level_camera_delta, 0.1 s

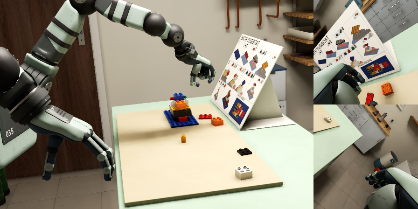R -149 276 634, 0 100 0, 100 0 -1, 81, tips 13 -10 103, 18 89 104, 3 89 105, -11 90 102. L 125 326 1358, 3 100 -2, -79 1 -62, 26, tips 13 -13 91, 13 -65 91, 5 -37 63, -8 -34 55. Base. Camera 490, -2 27 96, 100 8 0

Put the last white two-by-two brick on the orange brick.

R500500500 L502492487500503500497t500498500i500502500m499500500r500500500 B500500500
